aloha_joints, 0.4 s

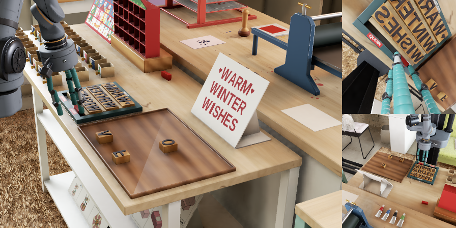R joints 78 -125 24 137 -33 16 -21, 316 34 35, 16 0 -99, 99 1 16, 58. Torso joints 731. Base. Camera -115 -1456 766, 41 80 -44, 89 -45 1
[1.357, -2.176, 0.418, 2.396, -0.569, 0.286, -0.358, 0.46, 0.731, 0.000, 0.000, 0.000]

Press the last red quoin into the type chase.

[1.235, -2.058, 0.370, 2.384, -0.490, 0.348, -0.477, 0.49, 0.731, 0.000, 0.000, 0.000]
